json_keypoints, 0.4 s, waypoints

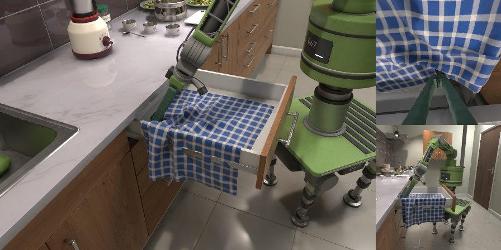R 859 -13 788, 38 -32 -87, 64 77 0, 2. Camera 1032 886 1440, -24 -75 -61, -94 33 -4
{"arm": {"points": [814.2, 24.9, 892.7, 852.4, -21.5, 788.3, 866.4, -4.8, 788.3]}}

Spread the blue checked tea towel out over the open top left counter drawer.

{"arm": {"points": [809.2, 32.2, 881.5, 865.6, -32.1, 796.6, 879.1, -16.8, 796.6]}}
